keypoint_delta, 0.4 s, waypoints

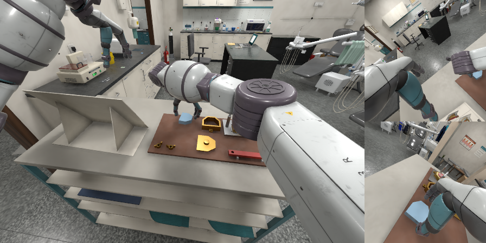R 20 447 622, 0 100 0, 99 0 -11, 83, tips 21 6 153, 30 110 155, 6 110 155. L -268 160 617, 0 100 0, -29 0 -96, 119, tips 21 14 152, 30 -130 154, 6 -130 154. Camera 508, 0 63 78, 100 0 0

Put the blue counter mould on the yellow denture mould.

R501522502504500499495500501t500501500i500500500m500500500 L499500500
